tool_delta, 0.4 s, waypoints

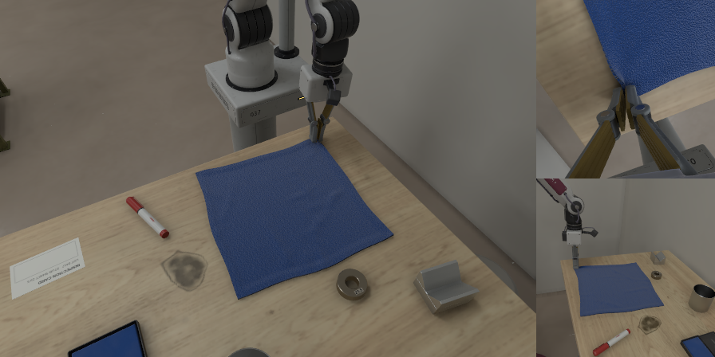R 100 572 655, -6 100 -2, -96 -6 -27, 2. Camera 1492, -3 74 67, 100 3 0

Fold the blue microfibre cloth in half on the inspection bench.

R517532442501502499498
